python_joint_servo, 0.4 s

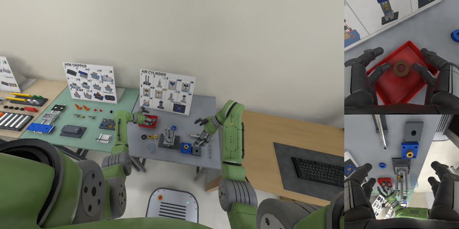R joints -1 -23 69 67 150 142 -46, 457 -91 179, 0 41 -91, -100 0 0, 119, tips 18 -68 146, 18 68 147, -18 68 147, -18 -68 147. L joints 23 2 32 50 66 -79 37, 613 253 39, 54 -46 -70, -65 -76 0, 74, tips 18 45 147, 18 -45 146, -18 -31 147, -18 31 147. Torso joints 807. Base. Camera 106 11 824, 58 8 -81, 14 -99 0
right.servo_j([-0.011, -0.408, 1.203, 1.167, 2.616, 2.485, -0.798])
right.gripper.move(0.119)
right.move_thumb(0.018, -0.068, 0.146)
right.move_index(0.018, 0.068, 0.147)
right.move_middle(-0.018, 0.068, 0.147)
right.move_ring(-0.018, -0.068, 0.147)
left.servo_j([0.407, 0.040, 0.555, 0.867, 1.154, -1.379, 0.644])
left.gripper.move(0.074)
left.move_thumb(0.018, 0.045, 0.147)
left.move_index(0.018, -0.045, 0.146)
left.move_middle(-0.018, -0.031, 0.147)
left.move_ring(-0.018, 0.031, 0.147)
torso.move(0.807)
base.move(0.000, 0.000, 0.000)

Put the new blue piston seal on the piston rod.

right.move_index(0.018, 0.067, 0.147)
right.move_middle(-0.018, 0.067, 0.147)
right.move_ring(-0.018, -0.067, 0.147)
left.servo_j([0.402, -0.025, 0.654, 0.934, 1.174, -1.479, 0.750])
left.move_ring(-0.018, 0.032, 0.147)
